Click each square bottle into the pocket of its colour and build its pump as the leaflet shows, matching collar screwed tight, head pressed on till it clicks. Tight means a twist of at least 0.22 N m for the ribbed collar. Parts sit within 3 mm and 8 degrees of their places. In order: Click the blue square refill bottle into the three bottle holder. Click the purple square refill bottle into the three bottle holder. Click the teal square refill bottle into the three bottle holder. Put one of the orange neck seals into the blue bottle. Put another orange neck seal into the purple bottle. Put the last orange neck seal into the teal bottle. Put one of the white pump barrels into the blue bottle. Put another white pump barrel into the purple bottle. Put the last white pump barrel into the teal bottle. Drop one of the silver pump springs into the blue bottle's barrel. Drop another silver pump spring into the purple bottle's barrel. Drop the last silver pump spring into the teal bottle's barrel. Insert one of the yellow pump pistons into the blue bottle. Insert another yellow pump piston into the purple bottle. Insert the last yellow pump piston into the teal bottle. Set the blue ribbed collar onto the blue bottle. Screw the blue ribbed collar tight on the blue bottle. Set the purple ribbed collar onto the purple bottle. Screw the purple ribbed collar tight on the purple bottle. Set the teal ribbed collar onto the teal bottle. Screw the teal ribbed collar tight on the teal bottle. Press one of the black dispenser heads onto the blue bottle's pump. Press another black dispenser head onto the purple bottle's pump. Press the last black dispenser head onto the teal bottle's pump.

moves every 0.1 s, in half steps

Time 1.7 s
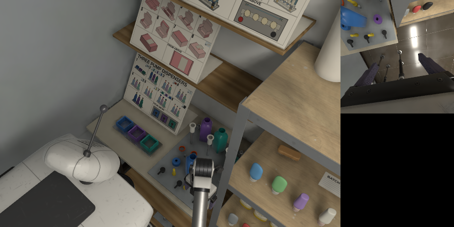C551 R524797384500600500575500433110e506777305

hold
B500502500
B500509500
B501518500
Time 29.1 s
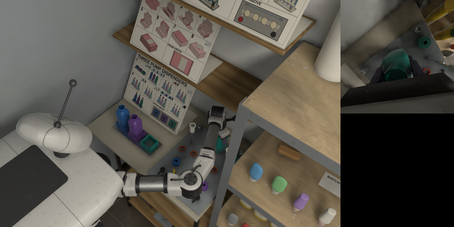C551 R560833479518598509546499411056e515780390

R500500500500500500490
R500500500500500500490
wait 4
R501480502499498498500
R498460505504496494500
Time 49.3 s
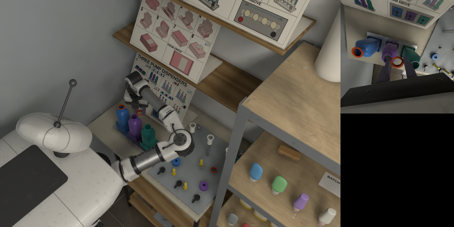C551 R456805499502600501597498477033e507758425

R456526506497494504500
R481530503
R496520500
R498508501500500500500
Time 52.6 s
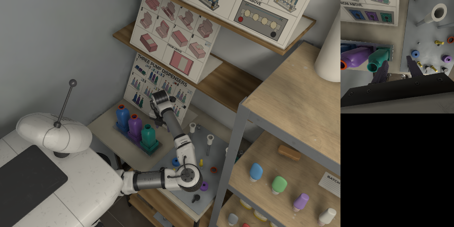C551 R490811477504600507592499460050e514767388

R588534447505514497500
R588534447505514497500
R588536447503514496500
R588536447503514496500
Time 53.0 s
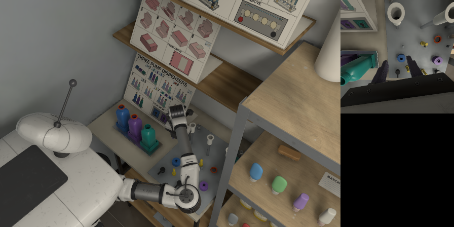C551 R508818466506599510587500451050e512774371

R588538449505514497500
R588540449505514497500
R587542450504512496500
R585544451504512496500
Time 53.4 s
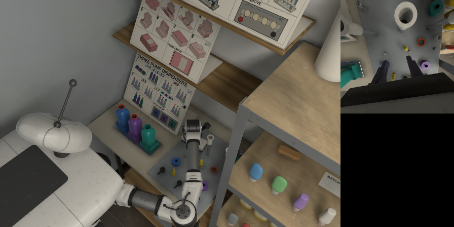C551 R527827455509599513582500443050e508780359

R584550453503514496500
R580556460503514496500
R571566469503510496500
R560572477503508496500
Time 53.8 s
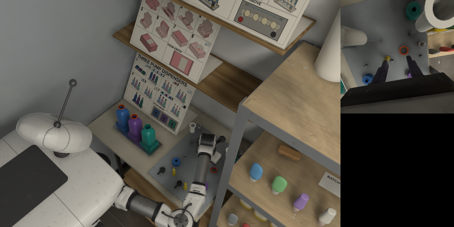C551 R544839447512598514577500436050e505787354

R537562488
R517542498502502499500
R505520502
hold
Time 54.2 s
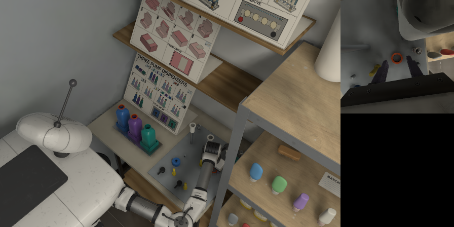C551 R549849445513598515575500434050e505792354

hold
hold
R500514504499502498500
R502526508
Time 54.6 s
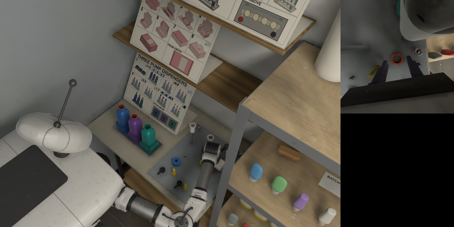C551 R549851446514598514575499434050e505792354

R502528508
R504520503
R503510501
R500504500
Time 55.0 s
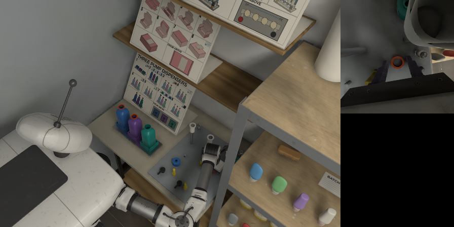C551 R549854447514598515575499434050e505794355

hold
R500500500500500500460
R500500500500500500460
R500500500500500500460
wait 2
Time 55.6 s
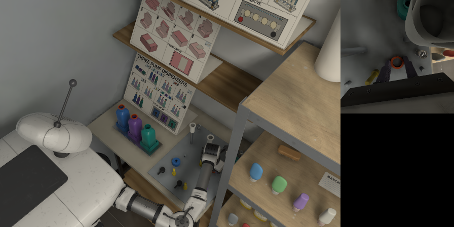C551 R549854447514598514575499434033e505794355

R500500500500500500465
hold
hold
R498478501
R493454504e502484499
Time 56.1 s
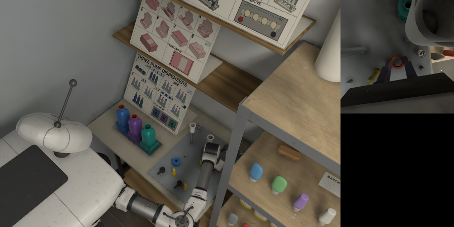C551 R549851447514598514575499433033e505793355

R477430512499502498500
R456418520
R438418529
R426428535
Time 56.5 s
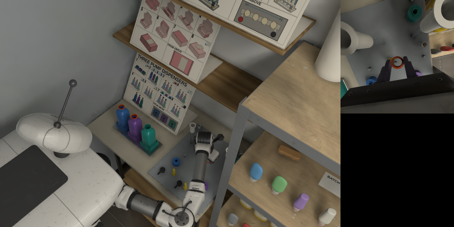C551 R539835451515598514574498433033e506786356

R417436540
R413442541
R413448541e513472529
R412452542e514474538
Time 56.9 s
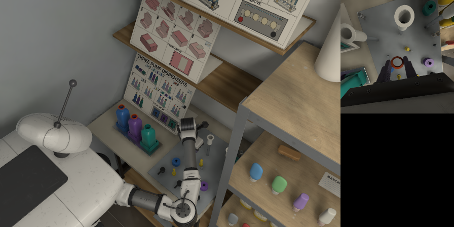C551 R521823460515598514574498433033e508778361

R410454543e515472544
R408454544
R408456544501498502500
R410456543
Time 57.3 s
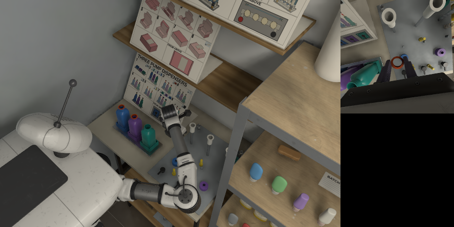C551 R502813469515598514574498433033e511771372

R408460544
R406462545
R404466546
R406474545
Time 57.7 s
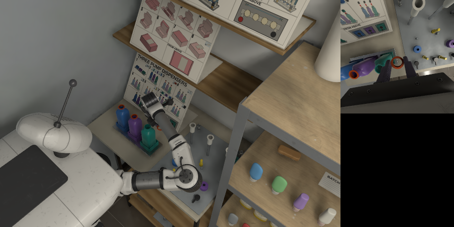C551 R482805478515598514574498433033e513762387

R413494541
R426514535
R453530522
R480532510
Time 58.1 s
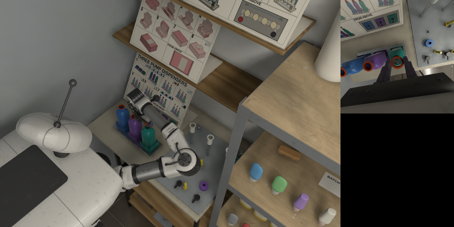C551 R469809484515598514574498433033e512758402

R495522503
hold
hold
hold
R503502501498498501500
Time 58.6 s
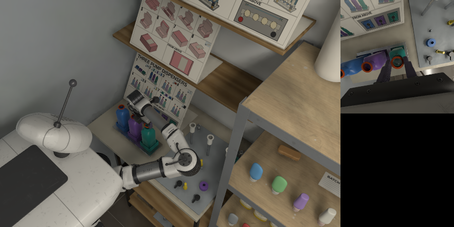C551 R468811484515598514574499433033e512759402

R503506501
R500510500
R500510500
R500508500
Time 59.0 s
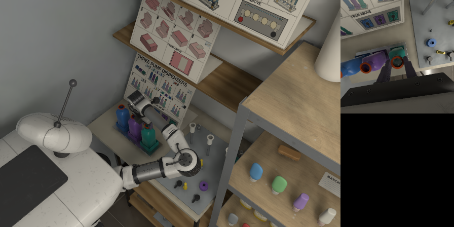C551 R468812484514598514575498434033e512760403

R500506500
R500504500
hold
hold
R500500500500500500515
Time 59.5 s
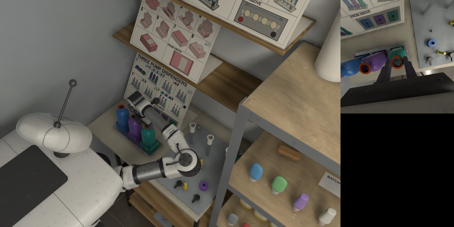C551 R468813484514598514575498434033e512761403

R500498500500500500513
hold
hold
hold
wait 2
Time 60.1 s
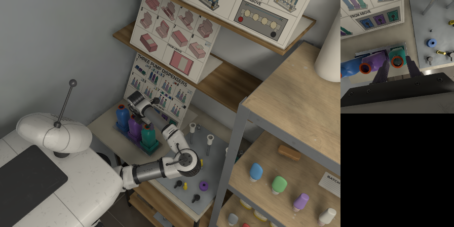C551 R468813484514598514575498434046e512760403

R504480500
R513462498500500500504
R539450498
R568450497504500498500
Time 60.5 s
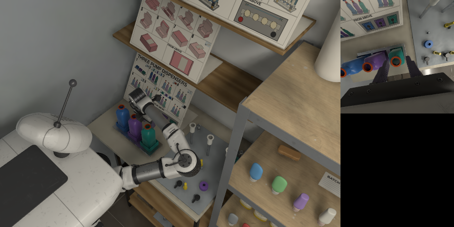C551 R472806484514598514575498434046e512758400

R590462497504500496500
R602478498504500496500
R607490500504500496500
R609498499504500496500
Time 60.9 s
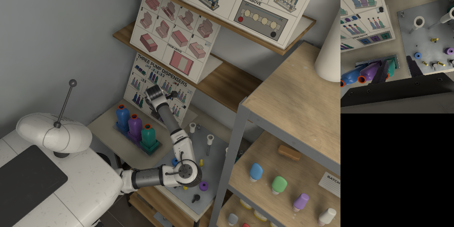C551 R493800484517597517575499434050e512760390

R609508499506500495500
R606518501506500495500
R598532504504502496500
R585542509504502498500
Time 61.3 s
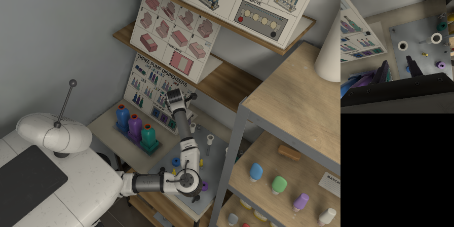C551 R515804484519596521575499434050e513766384

R556542510504500498500
R527534509
R507520505501500497500
hold
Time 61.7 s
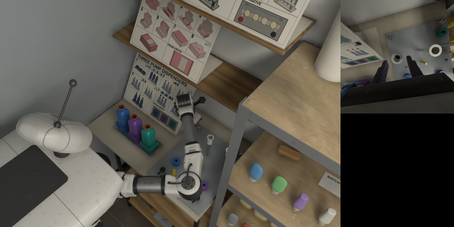C551 R523811486520595522575500434050e514770384

hold
hold
R504512504
R506524508
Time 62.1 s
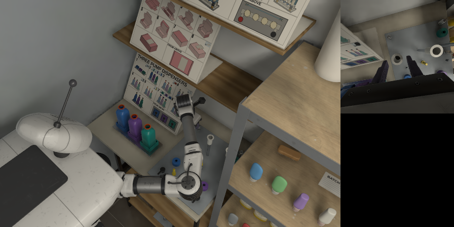C551 R523813487521595522575499434050e514771384

R506526508
R504518504
R503510501
hold
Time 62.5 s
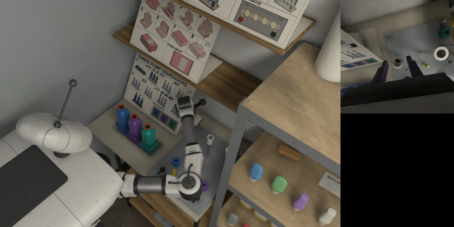C551 R524816487521595522575499434050e514773385

hold
R500500500500500500460
R500500500500500500460
R500500500500500500460
R500500500500500500460
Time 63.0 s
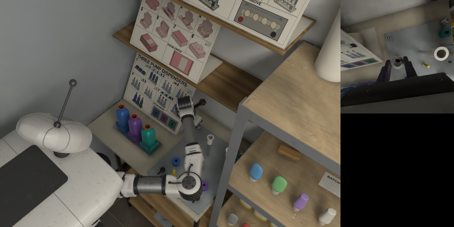C551 R524816487521595522575499434033e514773385

R500500500500500500466
hold
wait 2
R500478500e500498504
R500454500
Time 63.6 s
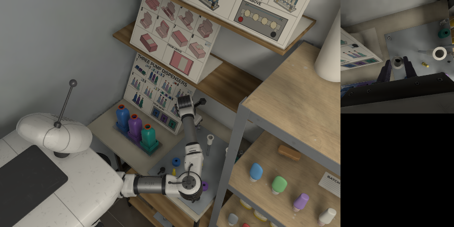C551 R524813487521595522575499434033e514773385

R500428500
R500412500
R501406502
R498412501
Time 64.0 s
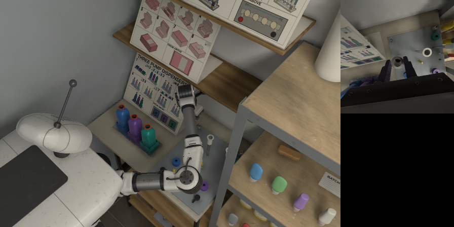C551 R524795488521595522575499434033e513764387

R495428498501500497500
R489444496504498496500
R471456496510492493500
R450460498513484491500
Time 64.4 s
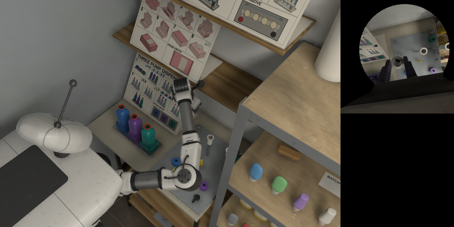C551 R520784487524593528577499437033e511758386

R424460509513474491500
R403462522511466495500
R393466532508460498500
R393470536505456502500
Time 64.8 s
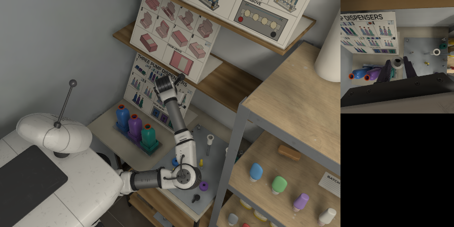C551 R499776492518590540591500458033e511757386

R392472539502454504500
R393476540501456502500
R392476543499456503500
R392478543499456503500
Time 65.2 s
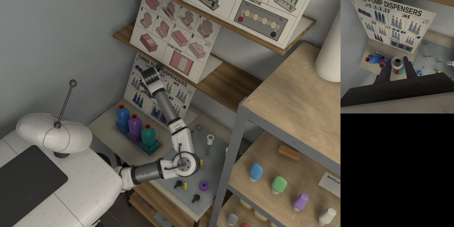C551 R477770500503590543599502490033e511755399

R393478540497458504500
R395480540497460504500
R395482540496462502500
R395486540496466500500
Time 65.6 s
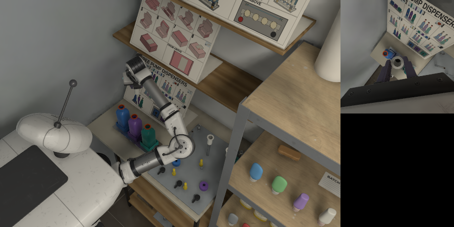C551 R454766509489591539598503518033e508752416

R395492540495476498500
R401500539492490497500e457484593
R420516531488514495500e455488588
R444530522487532491500e456478564
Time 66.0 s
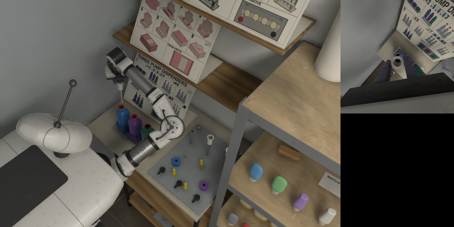C551 R435768516492594532598502518033e499748435

R471534513491530491500
R487530504496518496500
R498520501499508498500
R500508500500504500500
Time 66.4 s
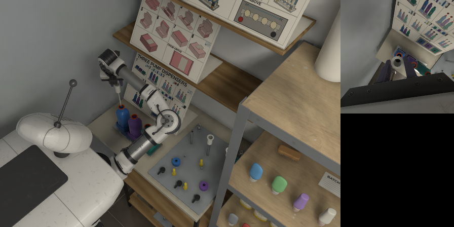C551 R433773517500595530600499506033e495745439

hold
hold
hold
R502510499
R502542499
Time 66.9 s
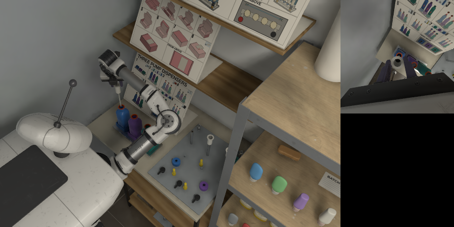C551 R433775517499595530600499505033e495746439

R501576502
R501598502
R500602500
R499582498
